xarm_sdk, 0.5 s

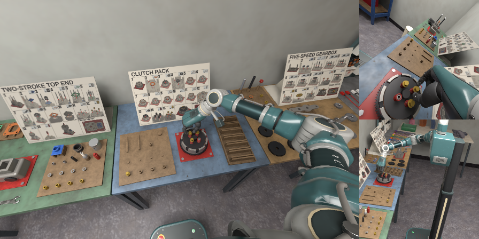R 503 -145 904, 0 -2 -100, 4 100 -2, 9, tips 15 30 125, 16 65 125, 6 45 63, -10 42 56, -22 42 51. Base. Head -11 53. Camera 126 -19 1527, 59 -11 -80, -19 -98 0
arm.set_servo_cartesian([503.4, -144.8, 904.5, -178.7, 0.0, 177.7])
arm.set_gripper_position(83)
arm.move_thumb(15.1, 30.5, 124.6)
arm.move_index(16.2, 64.5, 125.5)
arm.move_middle(6.5, 45.2, 62.9)
arm.move_ring(-9.9, 41.8, 56.2)
arm.move_little(-22.1, 41.9, 50.8)
base.move(0.0, 0.0, 0.0)
head.move(-11.0, 53.0)

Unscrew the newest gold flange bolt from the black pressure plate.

arm.set_servo_cartesian([503.3, -142.9, 905.4, -179.6, 0.4, 129.5])
arm.set_gripper_position(79)
arm.move_thumb(15.6, 29.9, 124.7)
arm.move_index(15.3, 64.1, 125.5)
arm.move_middle(6.6, 42.4, 72.5)
arm.move_ring(-9.8, 40.4, 63.0)
arm.move_little(-20.8, 38.9, 58.4)
base.move(0.1, 0.0, 0.0)
